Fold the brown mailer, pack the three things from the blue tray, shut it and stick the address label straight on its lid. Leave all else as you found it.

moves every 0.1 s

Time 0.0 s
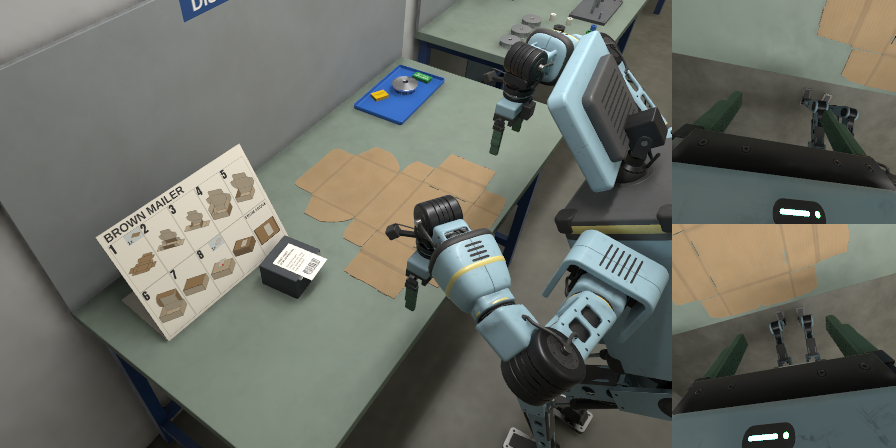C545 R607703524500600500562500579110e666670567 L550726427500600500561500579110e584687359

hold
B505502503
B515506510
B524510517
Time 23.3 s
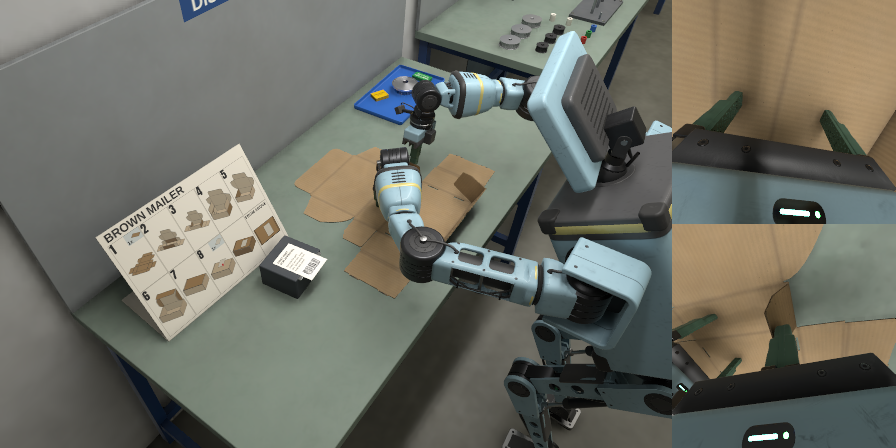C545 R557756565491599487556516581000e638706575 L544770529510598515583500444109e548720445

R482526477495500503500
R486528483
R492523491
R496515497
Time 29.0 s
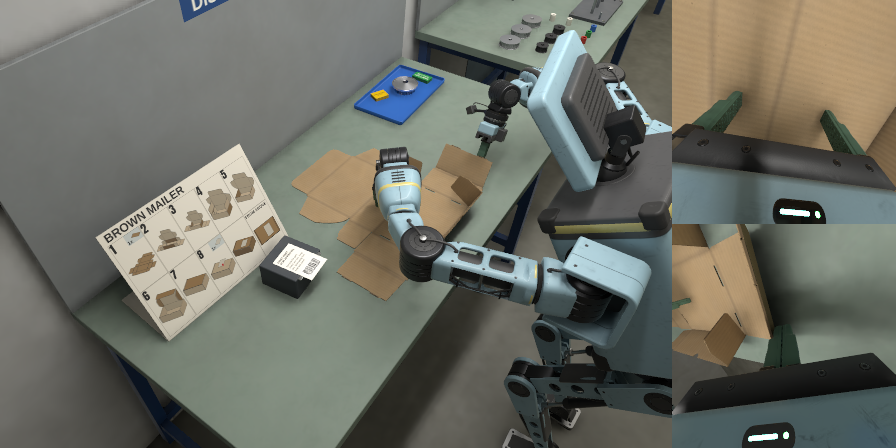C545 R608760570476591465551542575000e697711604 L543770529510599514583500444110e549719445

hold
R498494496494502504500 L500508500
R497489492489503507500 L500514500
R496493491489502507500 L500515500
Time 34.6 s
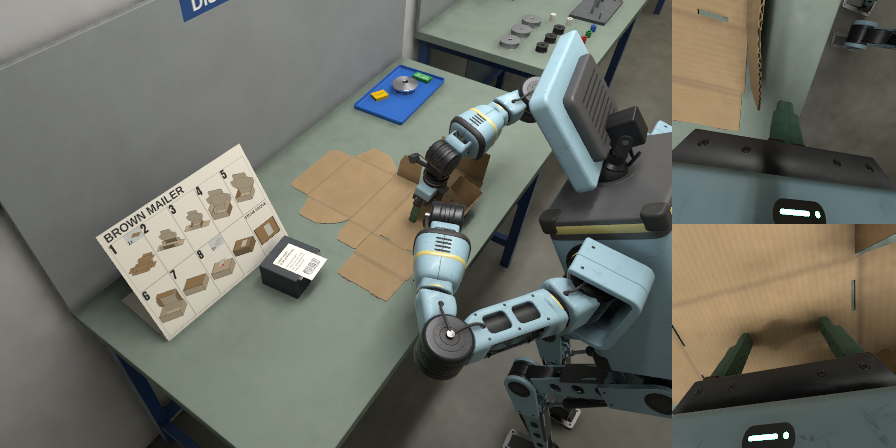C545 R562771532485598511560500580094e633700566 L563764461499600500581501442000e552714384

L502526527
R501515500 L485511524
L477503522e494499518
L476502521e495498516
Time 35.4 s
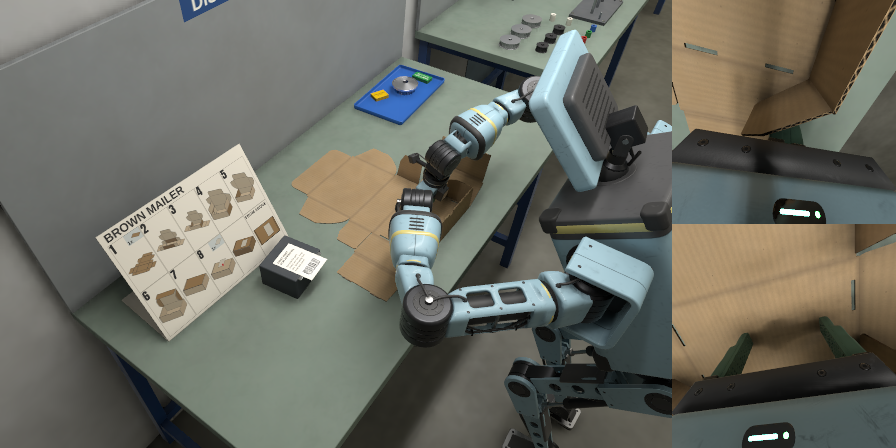C545 R562771532486598511560500580094e633700566 L548769481501600502581500442000e546716403

L496500539507500495500
L508501539508500494500
L518501533509500494500
L524501525509500494500
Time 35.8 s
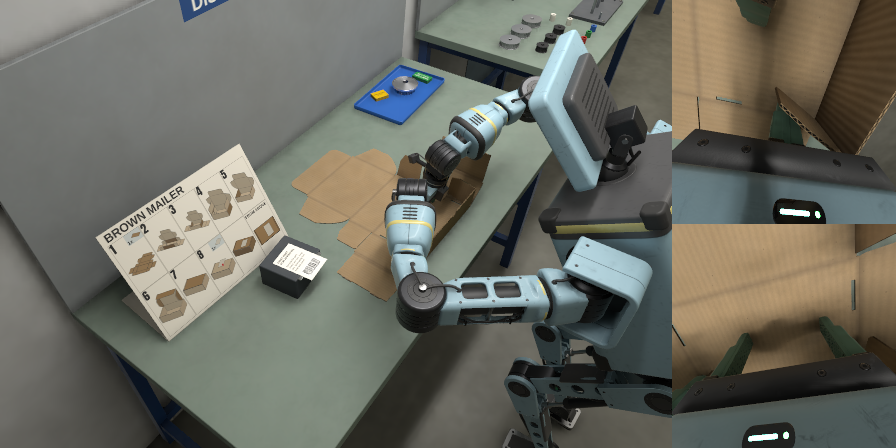C545 R562771532486598511560500580094e633700566 L553769496510599514581500442000e544719412

L526501516506500496500
L524500509e500498507
L518501503
L512501500500499499500
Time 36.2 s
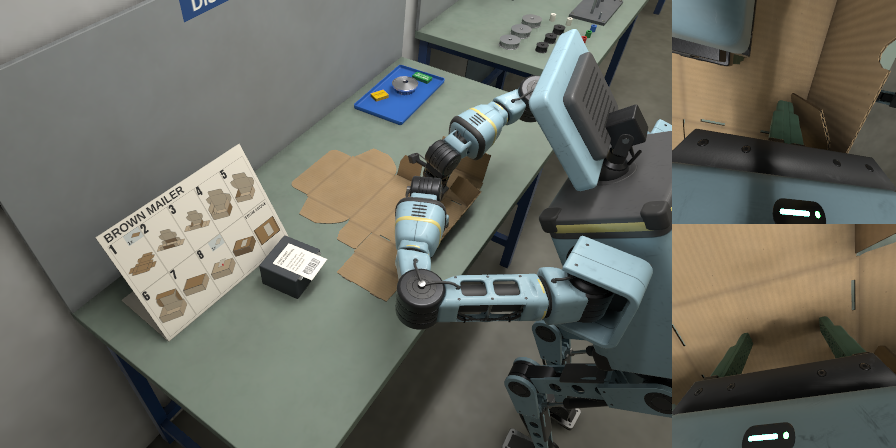C545 R562771532486598511560500580094e633699566 L562769499512598517581500442000e544719415

L505501500499492498500
L498500500498485497500
L483501499496482498500
L469502495494482500500
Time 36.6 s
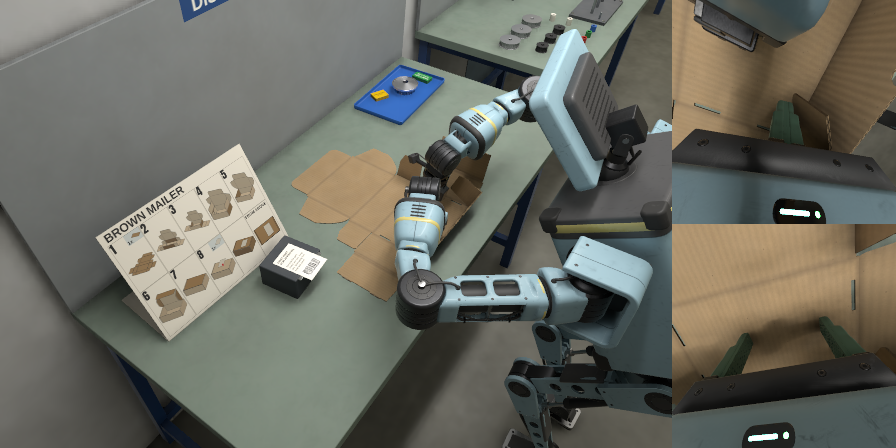C545 R562771532486598511560500580094e633700566 L558768499511598515592496461000e544719415

L465501487494482501500
L468500480494482501500e500494485
L472499484496482500500e500493490
L475497493497482500500
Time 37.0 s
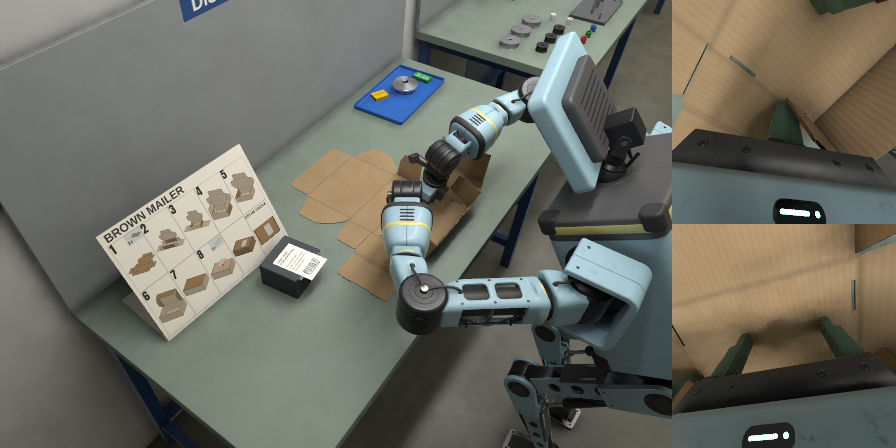C545 R562771532486598511560500580094e633700566 L546768492507599510599494487000e544717410

L476496499498482500500
L476497499498483500500
L476497498498483501500
L476497499498483501500
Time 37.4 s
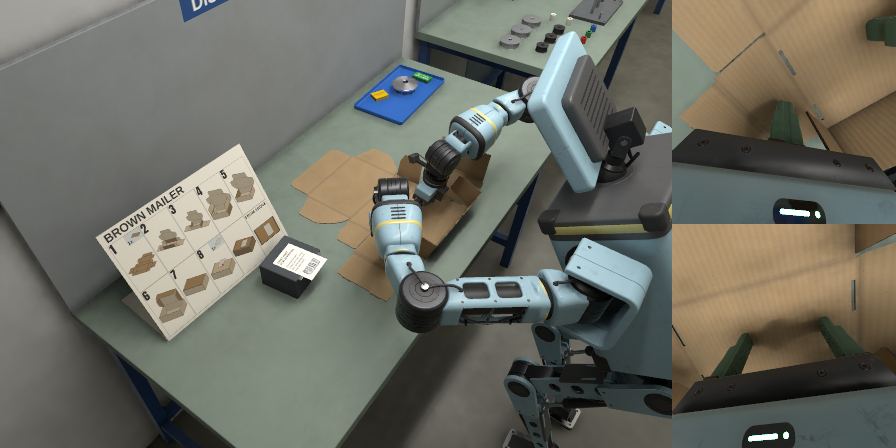C545 R562771532486598511560500580094e633700566 L536766491504600509599495514000e544716411

L477497500498482500500
L477497500498483500500
L477498500498483500500
L476499501498482500500
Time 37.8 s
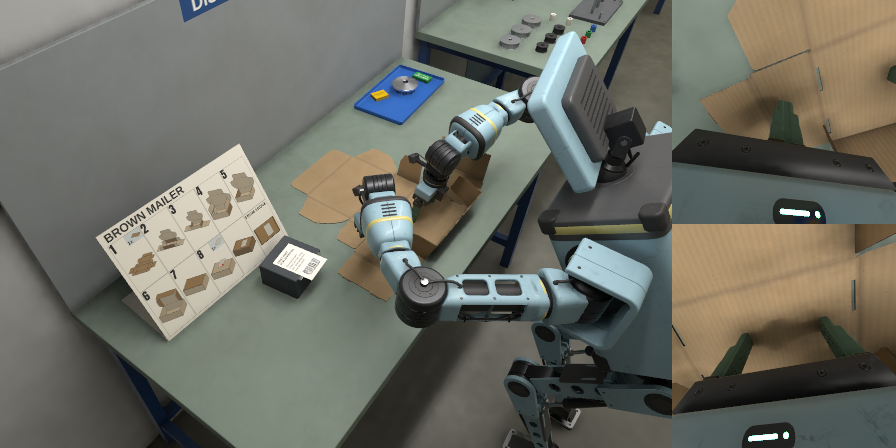C545 R562771532486598511560500580094e633700566 L528765491502600507593495536000e544715413

L476501503498482500500e500495511
L476502504498483500500
L477503505498483501500
L477504505497483501500
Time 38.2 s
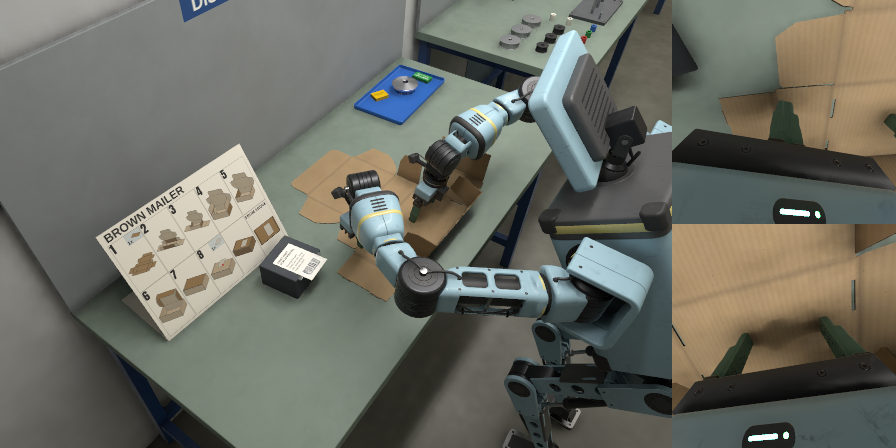C545 R562771532486598511560500580094e633700566 L517765492500600504578498562000e544714418

L477503505498483500500
L478505505498483500500
L481510505498485500500
L484514504499488500500
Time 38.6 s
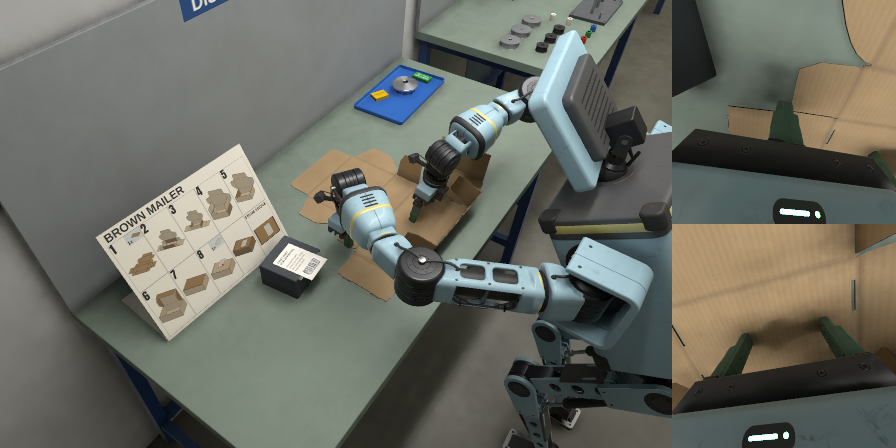C545 R562771532486598511560500580094e633700566 L508768494501600500562499579000e544715426

L489517503499493501500
L494517502
L498511501500500500500
hold
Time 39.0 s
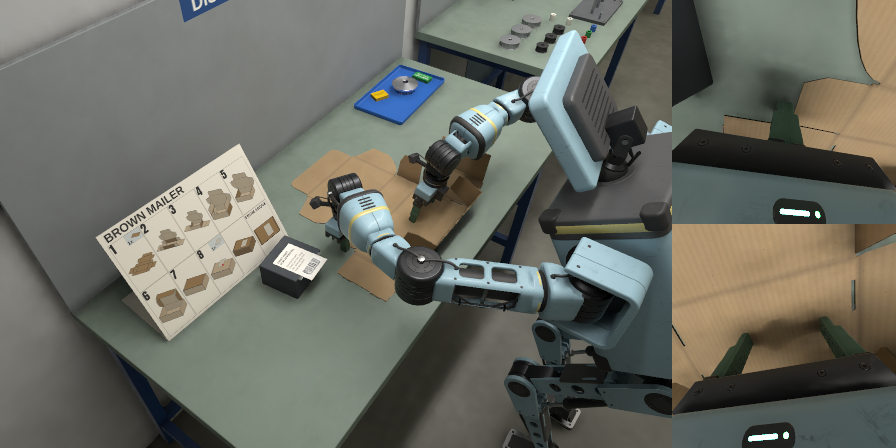C545 R562771532485598511560500580094e633700566 L506772494500600500558500581000e545717428

hold
L499505505
L499505509
L500504510
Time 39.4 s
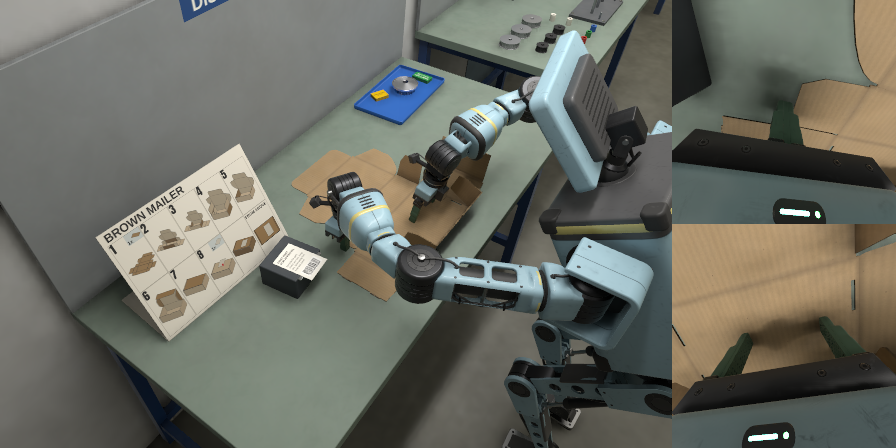C545 R562771532485598511560500580094e633700566 L506772495500600500558500582000e545717430

L501503509
L502498506
L501492505e501492500
L503483507
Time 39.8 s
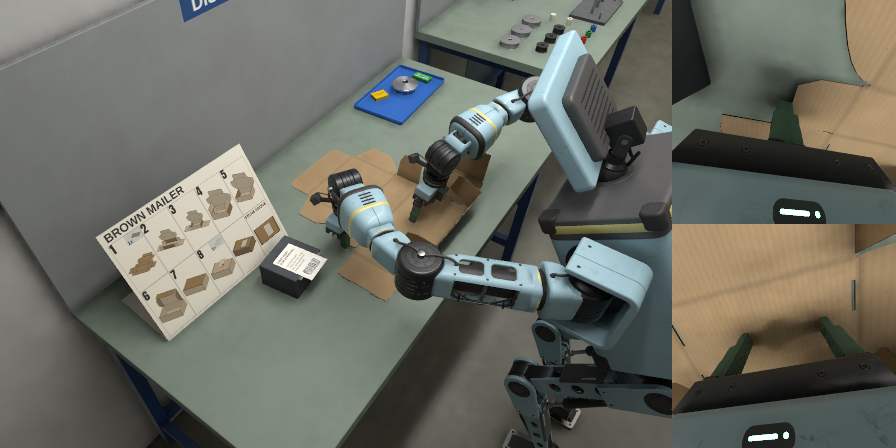C545 R562771532486598511560500580094e633700566 L506769496499600499558501581000e545716431

L505476510
L509473514
L513472520
L518477528504501497500
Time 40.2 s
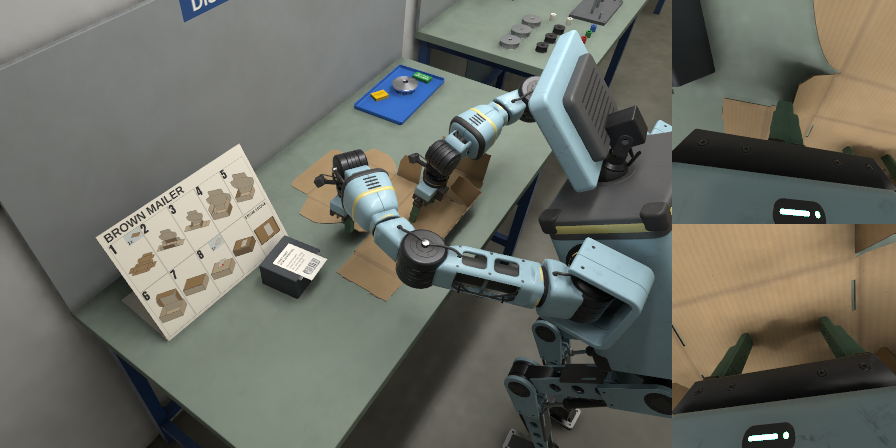C545 R562771532486598511560500580094e633700566 L509758500499600499558501582000e546710434

L522485533507501495500
L525496536508500494500e504500512
L524503535508500494500e504503511
L523511533508500494500e503509511
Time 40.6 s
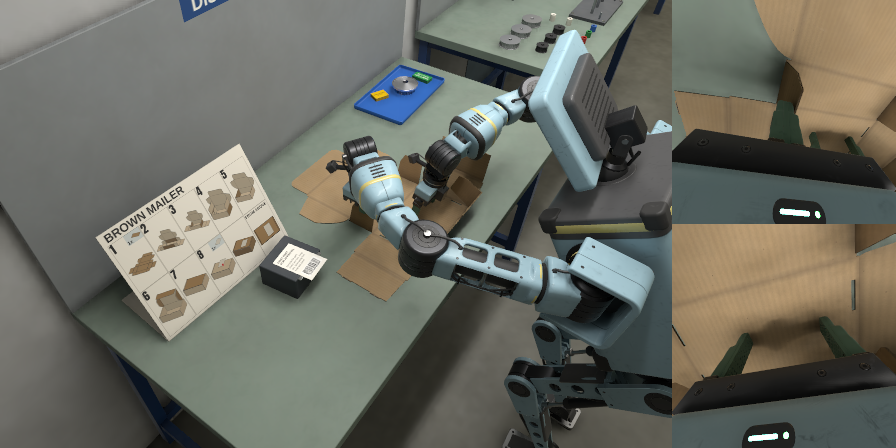C545 R562771532485598511560500580094e633700566 L521755516508599511558486581000e547710441

L521520530508500494500e502515509
L516526524505500496500
L511528518502502499500
L506523510501508501500
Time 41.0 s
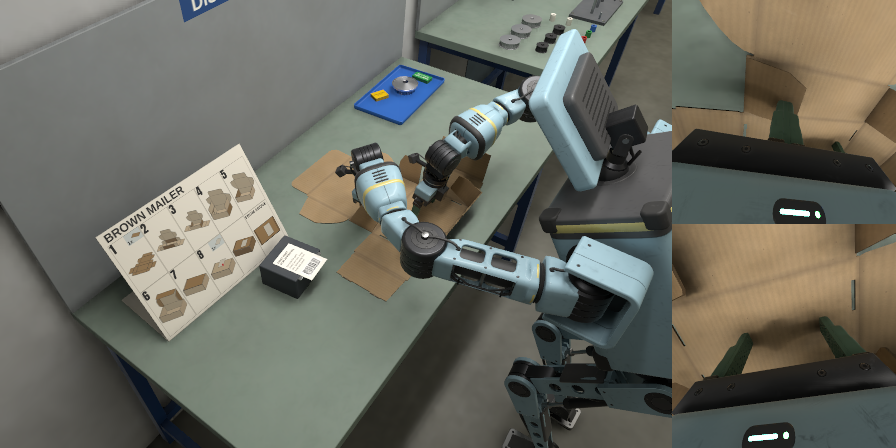C545 R562771532486598511560500580094e633700566 L527765526512598517559480578000e549716445

L502516504502514502500
L500508502503518503500
L498501500502518503500
L493485494502518503500
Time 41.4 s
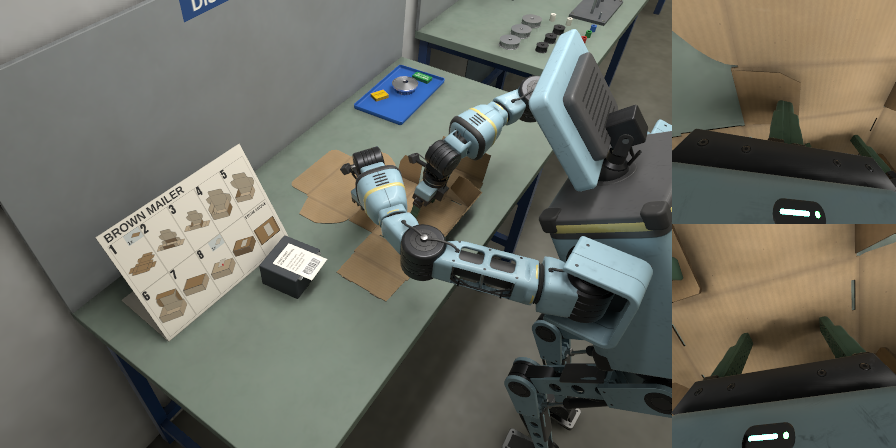C545 R562771532486598511560500580094e633700566 L527767526512598517578480560000e549719446

L487472486502518503520
L478474474499517504500e495483486
L471485465497516505540e495486480
L469493461496516506540
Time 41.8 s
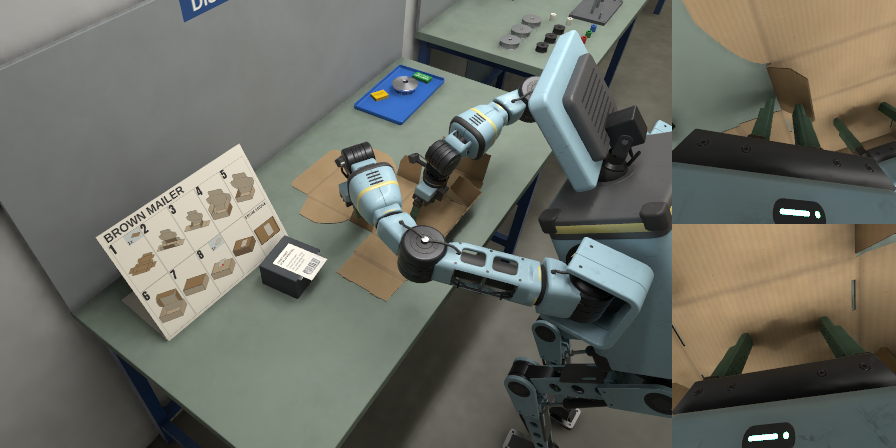C545 R562771532486598511560500580094e633700566 L518757513509599513592487538033e547713439

L471497463495516506540
L480501475495516505540
L488501487495517505540
L494501495494517505540
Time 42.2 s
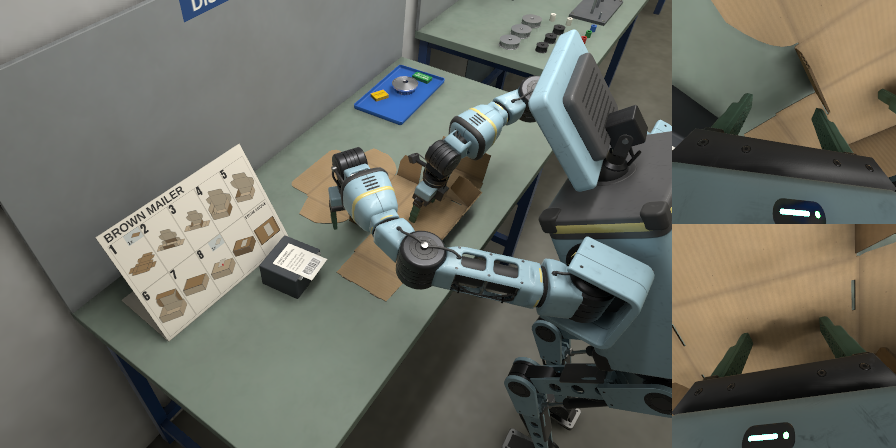C545 R562771532486598511560500580094e633700566 L511757503503600505599497514091e546711434

L497501499494517504500
L499501502497518502500
L500502503499519501500
L502503504500519500500
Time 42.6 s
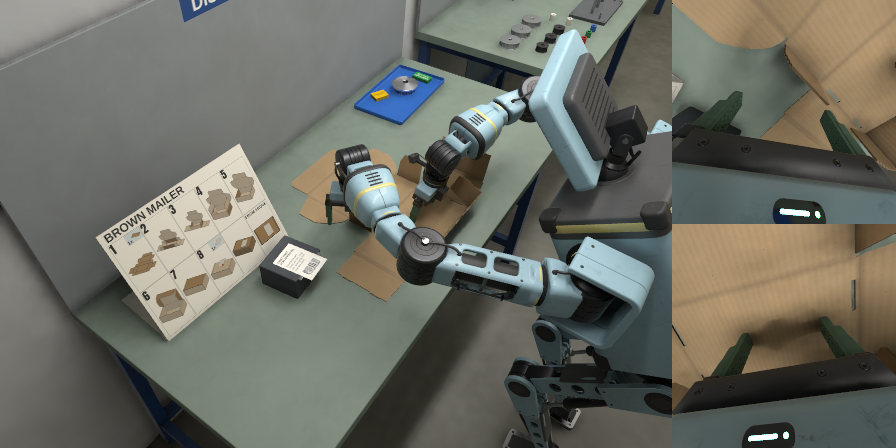C545 R562771532486598511560500580094e633700566 L511757504500600501599500487109e546711436

L504504507500519500500e501499503
L505506509500519500500e501498505
L506508511499519500500
L507511512499519500500
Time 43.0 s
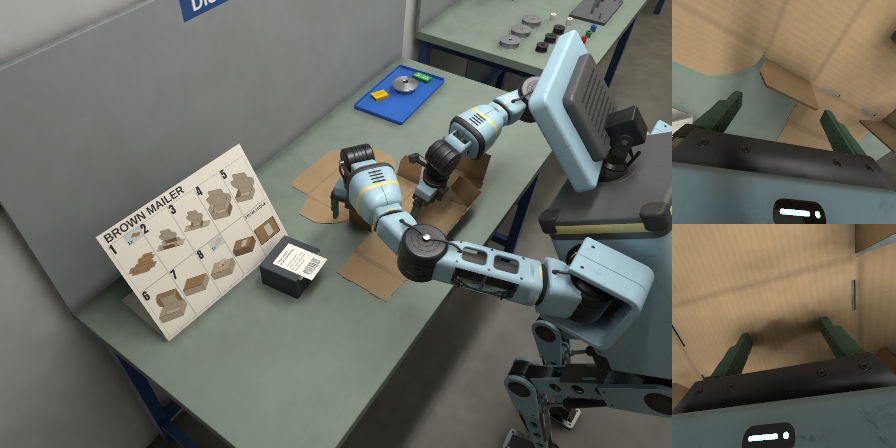C545 R562771532486598511560500580094e633700566 L514759508500600500591500459109e547711439

L508513514500519499500
L509514515500515499500
L509513515500509500500
L505509509500504500500
